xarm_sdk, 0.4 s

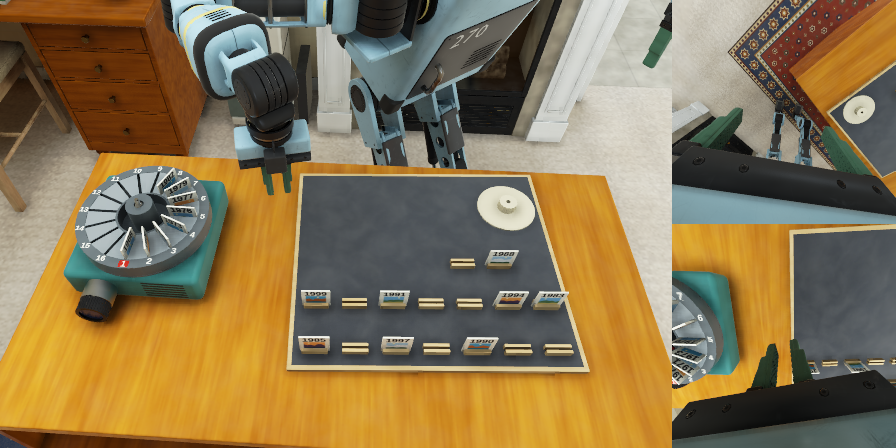R 209 -568 176, -1 0 -100, 40 92 0, 18. L 407 145 284, 0 0 -100, 0 -100 0, 110. Base. Camera 736 -804 818, -50 34 -80, 56 83 0
right.set_servo_cartesian([209.2, -567.9, 175.7, -179.9, -0.6, 156.5])
right.set_gripper_position(138)
left.set_servo_cartesian([407.3, 145.1, 284.2, 180.0, 0.0, 0.1])
left.set_gripper_position(850)
base.move(0.0, 0.0, 0.0)

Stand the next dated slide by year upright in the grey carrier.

right.set_servo_cartesian([279.2, -509.2, 173.9, -180.1, -0.3, 171.2])
left.set_servo_cartesian([407.3, 145.1, 284.0, 180.0, 0.0, 0.1])
base.move(-0.1, -0.1, 0.0)
